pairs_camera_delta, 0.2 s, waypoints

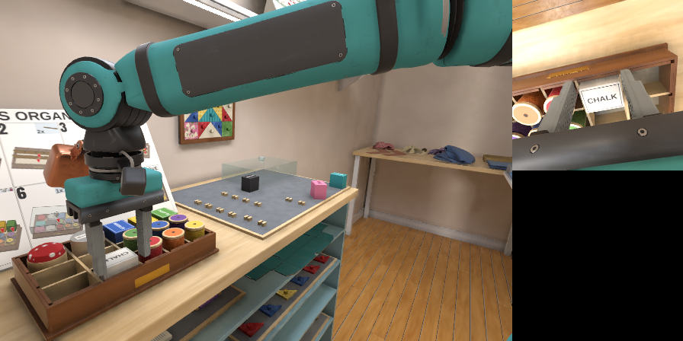R -193 123 393, -4 97 23, -62 15 -77, 53. Camera 1136, 4 -97 -22

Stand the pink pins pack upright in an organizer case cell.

position x=+20 y=-34 z=+2 rotation rx=-0.8 ry=+1.4 rz=+0.3
